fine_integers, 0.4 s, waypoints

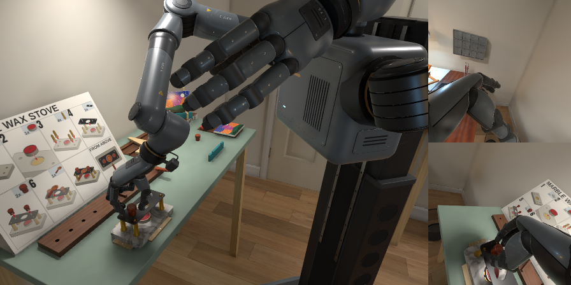R 535 -41 91, 0 -1 -100, 100 -7 0, 30, tips 17 23 124, 26 69 125, 6 69 125, -13 40 66. L 427 264 485, 71 -34 -61, -47 -88 -5, 96, tips 17 13 122, 29 -106 123, 6 -107 125, -18 -107 121. Base. Camera 506 568 563, -25 -86 -45, -96 27 3
53451,-4138,9059,22912,21399,-82,2987,1714,2294,12394,2554,6921,12487,560,6941,12459,-1308,3982,6610,42675,26355,48491,25890,-6834,12926,9600,1685,1267,12195,2906,-10602,12347,560,-10694,12458,-1799,-10699,12100,0,0,0

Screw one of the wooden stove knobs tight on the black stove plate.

53360,-4217,9146,19222,24840,93,2238,1716,2923,12220,2544,6513,12365,560,6602,12338,-1310,4103,6588,42688,26357,48474,25905,-6828,12923,9600,1683,1261,12196,2905,-10594,12350,560,-10686,12460,-1800,-10705,12098,4,0,1
